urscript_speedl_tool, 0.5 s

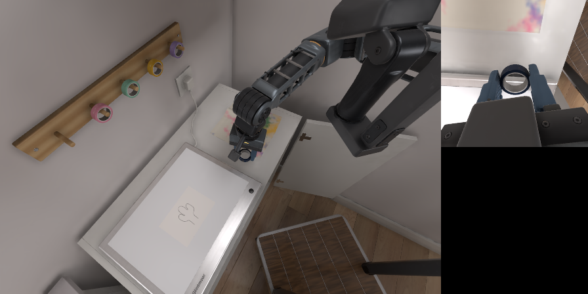R 60 572 322, 0 100 1, 95 0 -30, 41. Camera 1446, -3 85 52, 100 4 0

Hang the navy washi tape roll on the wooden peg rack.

speedl(in_tool([0.001, 0.001, -0.098, 0.00, 0.00, 0.00]), a=5)
rq_move(159)
